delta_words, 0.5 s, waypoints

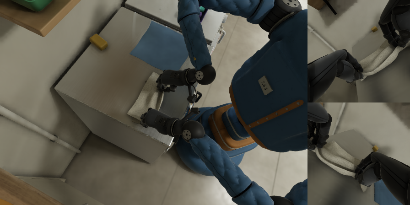R 115 719 372, -5 100 3, -91 -6 41, 0, tips 18 43 122, 25 60 126, 6 58 124, -13 51 121. L 51 718 230, -20 97 14, 87 24 -43, 0, tips 16 -37 125, 24 -54 126, 6 -53 126, -13 -48 121. Camera 1618, 9 92 39, 100 -9 0

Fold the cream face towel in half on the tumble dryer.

R right 26 down 22 near 13 tipaway 0 close 1t503526487i498478491m500490495r500500500 L right 26 down 22 near 14 tipaway 0 close 1t506461481i498523489m500513492r500499500
